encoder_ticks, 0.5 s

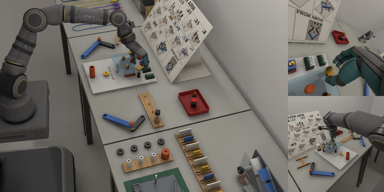R joints -58 40 -63 78 6 57 54, 575 64 77, 0 1 -100, 67 -74 0, 36, tips 12 15 104, 18 64 105, 3 64 105. Torso joints 347. Camera 353 -1159 1134, 14 69 -71, 99 -16 4
1393,2501,1332,2940,2117,2702,2663,36,12,15,104,18,64,105,3,64,105,347

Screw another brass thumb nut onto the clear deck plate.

1638,2268,1634,3093,2263,2456,1920,36,12,15,104,18,63,105,3,63,105,346
